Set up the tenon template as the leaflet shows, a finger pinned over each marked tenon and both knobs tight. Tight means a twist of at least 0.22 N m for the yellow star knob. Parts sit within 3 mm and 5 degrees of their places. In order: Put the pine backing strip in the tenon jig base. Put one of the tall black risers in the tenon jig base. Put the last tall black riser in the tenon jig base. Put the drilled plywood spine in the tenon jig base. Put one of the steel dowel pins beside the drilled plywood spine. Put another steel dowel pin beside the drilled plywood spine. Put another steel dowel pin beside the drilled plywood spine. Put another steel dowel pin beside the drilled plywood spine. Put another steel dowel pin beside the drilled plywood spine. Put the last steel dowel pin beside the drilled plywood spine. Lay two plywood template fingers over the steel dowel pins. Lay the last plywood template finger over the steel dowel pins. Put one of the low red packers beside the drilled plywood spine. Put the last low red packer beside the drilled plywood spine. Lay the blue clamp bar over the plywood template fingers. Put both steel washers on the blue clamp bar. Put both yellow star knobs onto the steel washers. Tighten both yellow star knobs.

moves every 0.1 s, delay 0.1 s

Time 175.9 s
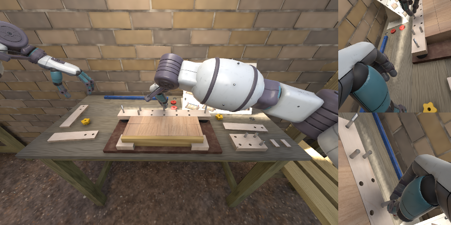C536 R492578374524594526445491583000t523547653i525569654m509555578e604546305 L387563376500600501410500457068t521486653i529398655m506398655e333543267

R501500500501500501500
hold
hold
hold
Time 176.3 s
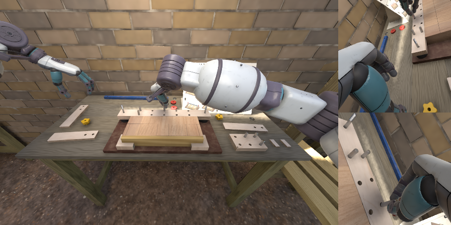C536 R492578374523594526445490583000t523547653i525569654m509555578e604546305 L387563376500600501410500457068t521486653i529398655m506398655e333544267

hold
hold
R499500501
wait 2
R500501500
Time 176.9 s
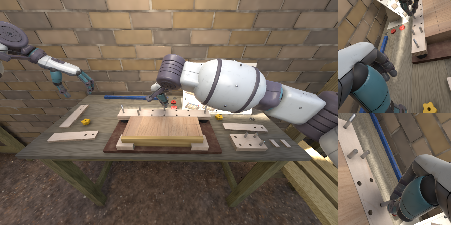C536 R492578374523594526445490583000t523547653i525569654m509555578e604546305 L387563376500600501410500457068t521486653i529398655m506398655e333544267

hold
R500502500
R500502500
R500503500
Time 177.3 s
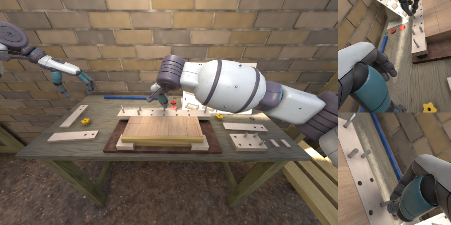C536 R492579374523594526445490583000t523547653i525569654m509555578e604547305 L387563376500600501410500457068t521486653i529398655m506398655e333544267

R500503500
R500503500
R500503500
R500503500
